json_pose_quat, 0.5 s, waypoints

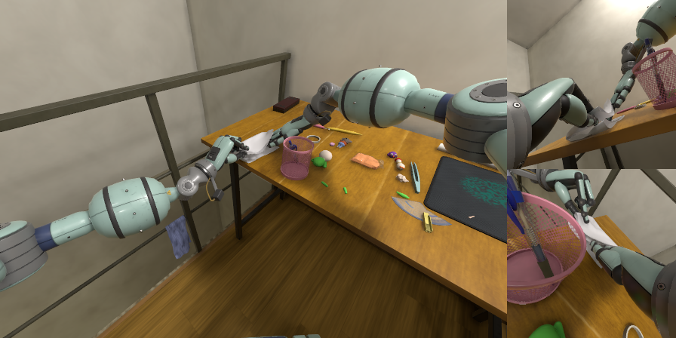R 694 -155 738, -3 -9 -100, 44 89 -9, 29, tips 55 104 74, 26 140 101, 4 155 99, -17 141 101. L 667 -1 773, 64 -63 -44, -44 17 -88, 0, tips 14 -38 126, 17 -51 125, 6 -44 69, -10 -41 62. Camera 131 -4 1124, 78 -3 -63, -4 -100 0
{"right": {"position": [0.694, -0.155, 0.738], "rotation": [0.006, -0.228, -0.973, 0.045], "gripper": 0.029, "thumb": [0.055, 0.104, 0.074], "index": [0.026, 0.140, 0.101], "middle": [0.004, 0.155, 0.099], "ring": [-0.017, 0.141, 0.101]}, "left": {"position": [0.667, -0.001, 0.773], "rotation": [0.154, -0.401, 0.749, -0.505], "gripper": 0.000, "thumb": [0.014, -0.038, 0.126], "index": [0.017, -0.051, 0.125], "middle": [0.006, -0.044, 0.069], "ring": [-0.010, -0.041, 0.062]}}

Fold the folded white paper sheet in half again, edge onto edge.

{"right": {"position": [0.694, -0.156, 0.733], "rotation": [0.010, -0.227, -0.972, 0.056], "gripper": 0.027, "thumb": [0.056, 0.104, 0.074], "index": [0.025, 0.139, 0.103], "middle": [0.004, 0.153, 0.102], "ring": [-0.016, 0.140, 0.102]}, "left": {"position": [0.666, -0.002, 0.763], "rotation": [0.168, -0.381, 0.772, -0.480], "thumb": [0.016, -0.047, 0.123], "index": [0.018, -0.045, 0.123], "middle": [0.006, -0.044, 0.070]}}
